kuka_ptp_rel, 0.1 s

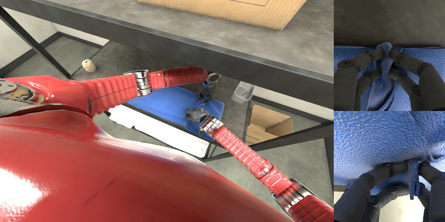R joints 23 26 -68 109 3 -62 -46, 422 7 889, 56 34 -76, -51 86 0, 0, tips 19 20 134, 18 33 146, -18 33 147, -18 25 129. L joints 50 6 -66 67 -135 77 -37, 545 -24 896, 13 -14 -98, -1 -99 14, 1, tips 18 5 146, 18 -13 145, -18 -16 145, -18 3 146. Torso joints 611. Head 25 63. Camera 70 27 1515, 41 19 -89, 42 -91 0

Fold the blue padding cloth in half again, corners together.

R: PTP_REL {A1 -0.49, A2 1.32, A3 0.39, A4 0.99, A5 -0.53, A6 -0.30, A7 0.46}
L: PTP_REL {A1 0.16, A2 -1.30, A3 -0.12, A4 -1.25, A5 -0.23, A6 -0.64, A7 0.43}
L: GRIP(0.0)
